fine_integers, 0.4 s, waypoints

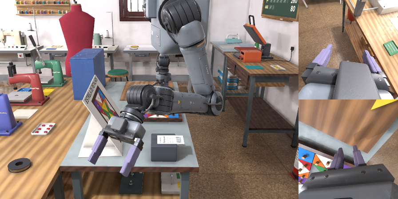R -64 -549 908, 0 -1 -100, -88 -47 1, 30. L 306 563 1096, 49 59 -64, 77 -64 0, 94. Base. Camera 293 1172 1489, -14 -93 -34, -99 15 0
-6438,-54854,90812,26874,-16107,27,2979,30593,56302,109567,-23222,-10865,-10836,9400,0,0,0

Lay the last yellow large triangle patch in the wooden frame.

-11280,-69309,89834,26945,-16150,72,2979,30585,56331,109570,-23218,-10861,-10839,9400,-15,-20,0
